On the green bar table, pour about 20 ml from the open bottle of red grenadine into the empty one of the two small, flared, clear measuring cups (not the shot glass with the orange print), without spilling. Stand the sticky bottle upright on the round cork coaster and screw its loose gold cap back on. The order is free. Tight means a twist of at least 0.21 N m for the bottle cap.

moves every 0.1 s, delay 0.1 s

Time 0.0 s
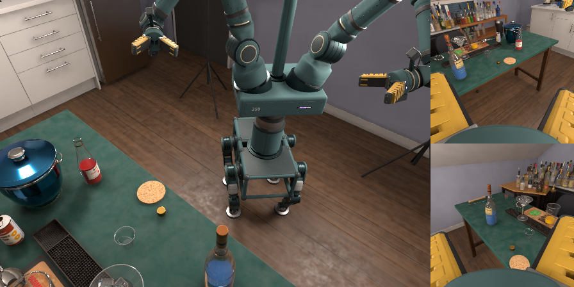C544 R456614472520507402403486479087e506554537 L615618430403518482485520597087e658564510

hold
R500502500 L500502500
R500509500e500509500 L500509500e500509500
R500517500e501518500 L500517500e500518501
R500524500e500523500 L500524500e500523500
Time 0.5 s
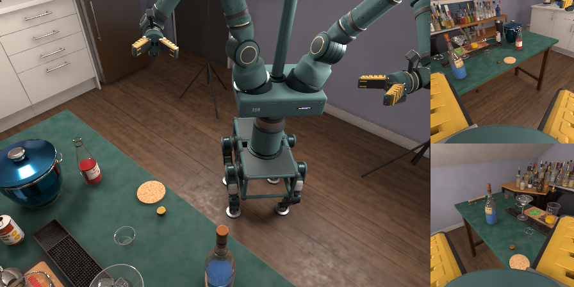C544 R456616472520507402403486479087e506555537 L615621430403518482485520597087e658565509

R500527500e496523499 L500527500e501523498
R500525500e497522499 L500525500e500522498
R500522500e500522500 L500522500e500522499
R500520500e501521500 L500521500e500521500
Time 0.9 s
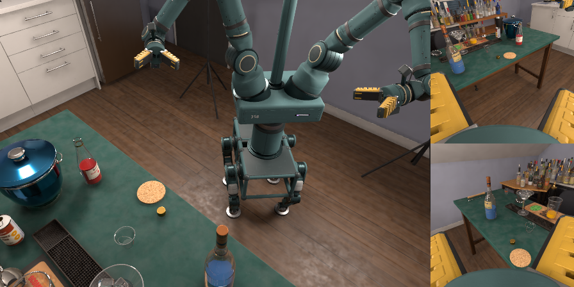C544 R456627472521507402403486479087e505564536 L615631430403518482485520597087e658575509

R500520500e500521500 L500520500e500521500
R500519500e501521501 L500519500e500521501
R500514500e505519502 L500514500e499519503
R500507500e504511501 Le499511503
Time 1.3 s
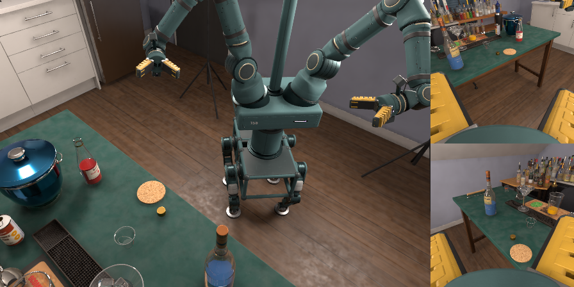C544 R455635472521507402403486479087e505573537 L615640430403518482485520597087e658584509

L500501500
hold
R500501500
hold
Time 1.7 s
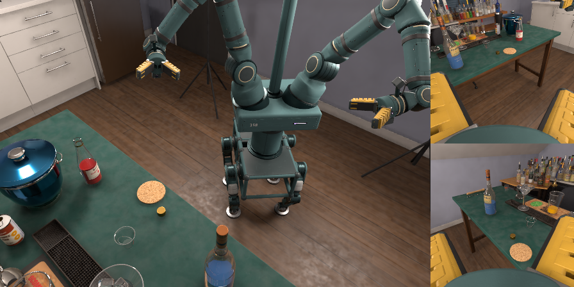C544 R455636472521507402403486479087e506576537 L615640430403518482486520597087e658586510

R499501499 L498501500
R492508496500504499500 L487504501501498500500
R483516491501508498500 L474508501502497501500
R474525486501511498500 L462510501502496501500
R468530482501513498500 L457512501503495501500
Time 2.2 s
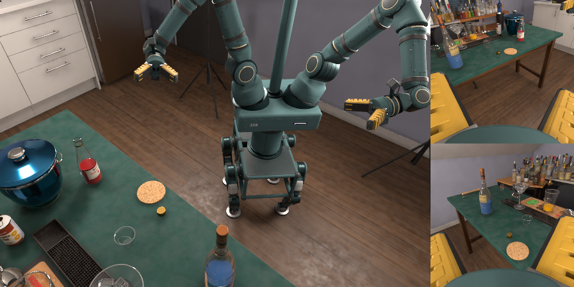C544 R452639471515507401402487484087e503577536 L610642430404517480483519597087e657586509

R465534481502516497500 L454513501503494501500
R465534481502516497500 L454513501503494501500
R466532481501516497500 L455513502503494501500
R465533481501516497500 L454514502503494501500
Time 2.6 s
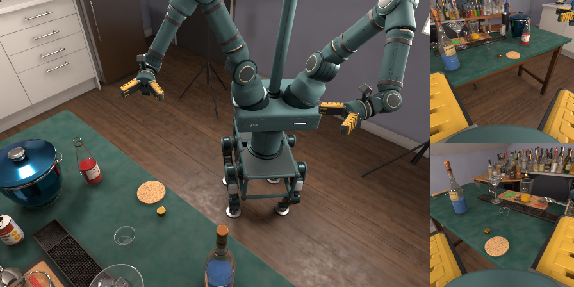C544 R438652463495509400400491504087e490582530 L591647430405517473476514596087e653586507

R465534481502517497500 L454513501503494501500
R465533481502517497500 L454513501503495501500
R465534480502517497500 L454514502503495501500
R466534481502516497500 L455513501503494501500
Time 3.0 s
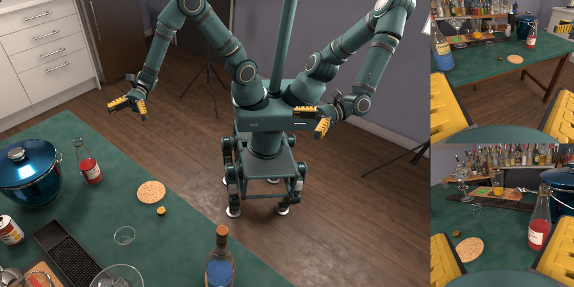C544 R423666455473511404404495527087e479591522 L571653431407517467468510594087e648587500

R469533481501515497500 L454513502503494501500
R472533480501515498500 L453513501503494501500
R477533480501515498500 L454513501503494501500
R482532480501514498500 L456512501503494501500
